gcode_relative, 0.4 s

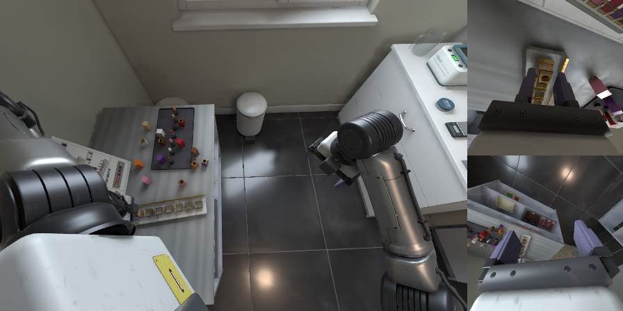R 493 19 383, 0 0 -100, 0 -100 0, 94. L -43 373 72, 0 0 -100, 52 85 0, 34. Base. Camera 198 45 857, 26 30 -92, 76 -65 0

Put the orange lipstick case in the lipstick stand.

T2 G91 G1 X-0.5 Y-0.3 Z4.8
